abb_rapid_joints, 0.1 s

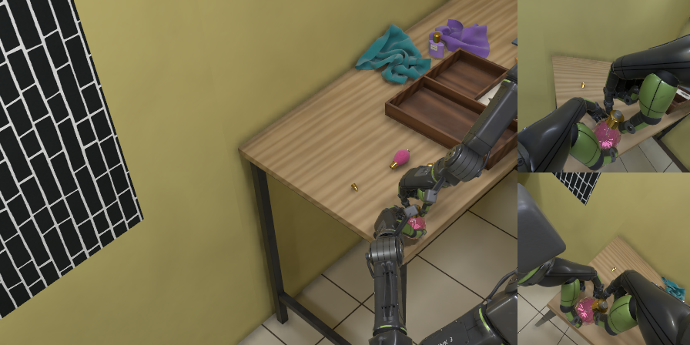R joints 114 7 -125 106 -118 56 -76, 477 27 84, 1 -1 -100, 99 15 1, 11, tips 16 29 124, 15 65 126, 6 45 63, -10 43 56, -22 42 51. L joints 33 40 -49 105 64 -38 50, 478 34 34, -13 -78 -62, -99 17 0, 49, tips 16 -14 124, 24 -77 125, 7 -79 125, -10 -43 56, -22 -42 51. Torso joints 387. Base. Camera -341 1044 1484, 59 -42 -69, -66 -74 -12
T_ROB_R: MoveAbsJ [114.2,7.0,-125.4,106.2,-118.3,55.7,-75.5], vmax, fine, tool0;
T_ROB_R: g_MoveTo 11.3;
T_ROB_R: Set_thumb [15.7,28.5,124.2];
T_ROB_R: Set_index [14.9,64.7,125.6];
T_ROB_R: Set_middle [6.3,44.8,62.8];
T_ROB_R: Set_ring [-10.0,43.1,55.6];
T_ROB_R: Set_little [-21.8,41.6,50.7];
T_ROB_L: MoveAbsJ [33.0,40.3,-48.6,105.2,63.6,-37.5,49.6], vmax, fine, tool0;
T_ROB_L: g_MoveTo 49.2;
T_ROB_L: Set_thumb [16.1,-14.1,124.1];
T_ROB_L: Set_index [24.4,-77.3,125.4];
T_ROB_L: Set_middle [6.6,-79.3,124.9];
T_ROB_L: Set_ring [-9.7,-43.1,55.7];
T_ROB_L: Set_little [-21.8,-41.6,51.0];
Set_torso [386.5];
Set_base [0.0,0.0,0.0];

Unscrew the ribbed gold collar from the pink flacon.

T_ROB_R: MoveAbsJ [114.3,11.7,-126.6,107.2,-121.2,44.7,-88.5], vmax, fine, tool0;
T_ROB_R: g_MoveTo 0.0;
T_ROB_R: Set_thumb [16.0,38.5,121.8];
T_ROB_R: Set_index [17.1,53.0,122.5];
T_ROB_R: Set_middle [6.3,44.9,62.7];
T_ROB_R: Set_ring [-10.2,43.5,55.3];
T_ROB_R: Set_little [-21.4,41.6,50.7];
T_ROB_L: MoveAbsJ [33.1,40.3,-48.6,105.2,63.7,-37.5,49.5], vmax, fine, tool0;
T_ROB_L: g_MoveTo 34.4;
T_ROB_L: Set_thumb [17.9,-41.3,118.0];
T_ROB_L: Set_index [23.0,-64.6,123.6];
T_ROB_L: Set_middle [6.2,-65.6,121.1];
T_ROB_L: Set_ring [-9.8,-43.4,55.6];
T_ROB_L: Set_little [-21.1,-40.8,51.7];
Set_base [-0.2,-0.2,0.0];
